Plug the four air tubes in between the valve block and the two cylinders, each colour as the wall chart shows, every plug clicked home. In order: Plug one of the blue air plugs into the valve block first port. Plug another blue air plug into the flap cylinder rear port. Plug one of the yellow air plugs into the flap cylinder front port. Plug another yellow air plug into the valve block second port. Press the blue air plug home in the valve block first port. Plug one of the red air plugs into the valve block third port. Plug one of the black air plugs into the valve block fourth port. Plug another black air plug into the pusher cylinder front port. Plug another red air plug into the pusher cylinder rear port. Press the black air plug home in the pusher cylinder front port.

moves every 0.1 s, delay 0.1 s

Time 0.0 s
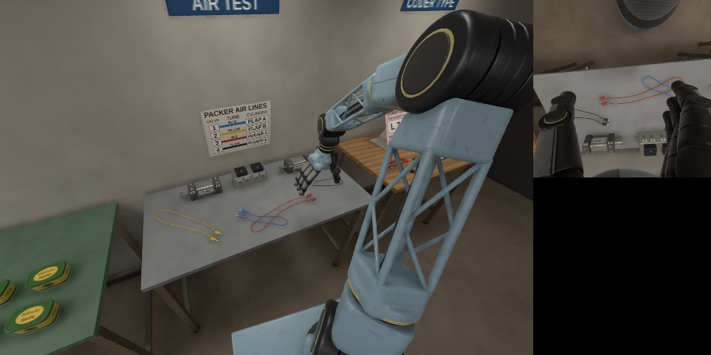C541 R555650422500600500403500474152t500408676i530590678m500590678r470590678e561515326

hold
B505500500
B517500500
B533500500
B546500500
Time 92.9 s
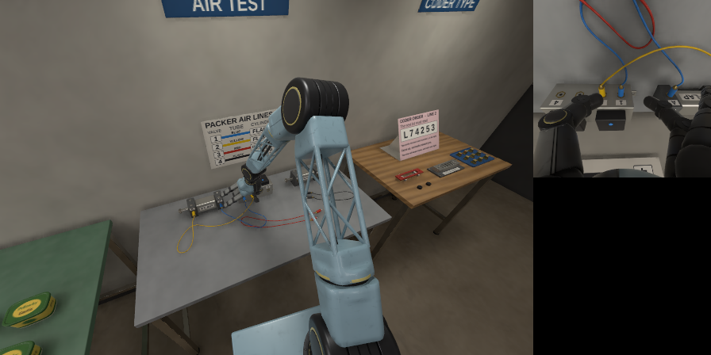C541 R471697448481592533408495461090t500446678i530625657m500559680r470625657e523543366

Rm500522497
Rt500487497
Rm500505499
Rt500498499m500499500
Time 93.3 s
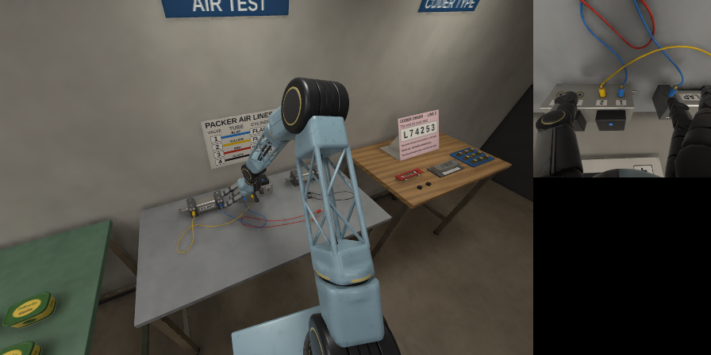C541 R471697448481592533408495461152t500409677i530625657m500591678r470625657e523543366

R500501501t500504500m500495500
Rt500508500m500492500
R499503501t500509499m500491499
R498503502t500510499m500490499
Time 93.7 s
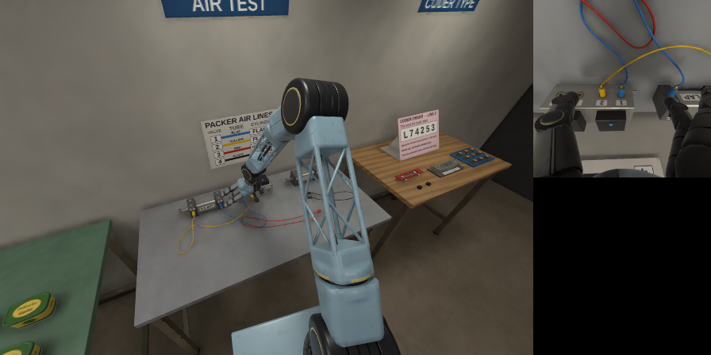C541 R471698449481592533408495461146t500414677i530625657m500583679r470625657e523543366

R498504502t500509499m500490499
R499504502t500507500m500490500
R499503502t500506500m500490500
R499503503t500506500m500489501
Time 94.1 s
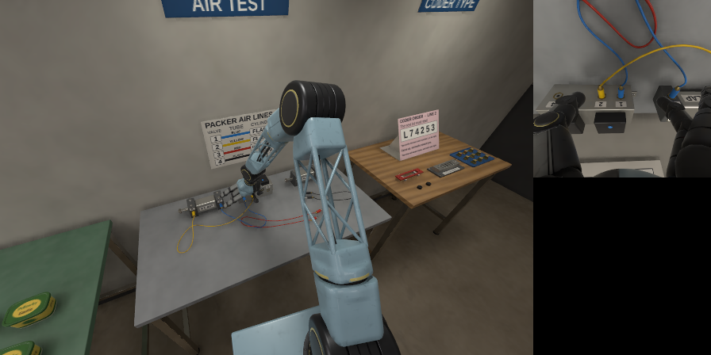C541 R470699450481592533408495461122t500425676i530625657m500570678r470625657e523544367

R499503502t500507499m500489500
R499504502t500508499m500489500
R498504502t500508500m500489500
R498504503t500508500m500489500
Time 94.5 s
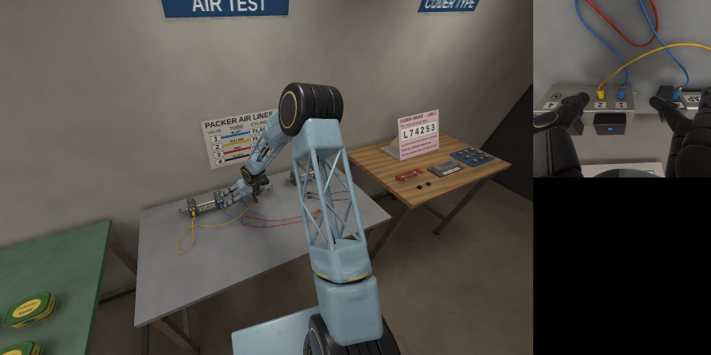C541 R469701451481592533408495461100t500433676i530625657m500556678r470625657e522546368

R499503503t500509500m500489500
R499503502t500509500m500489500
R499503502t500510500m500489500
R498504502t500509500m500488500
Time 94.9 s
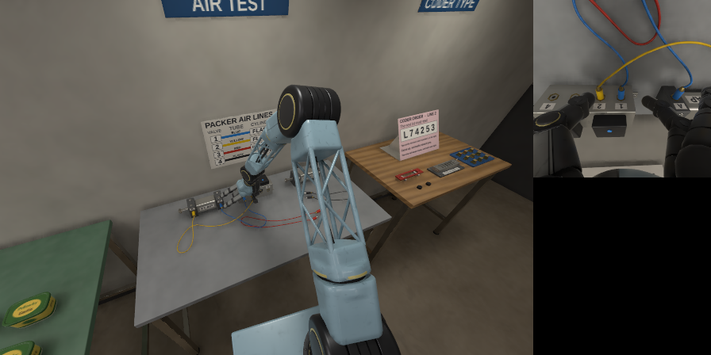C541 R469703452481592533408495461078t500442676i530625657m500543678r470625657e521547369

R499503502t500509500m500488500
R499503501t500510500m500488500
R499502501t500511500m500489500
Rt500512500m500490500
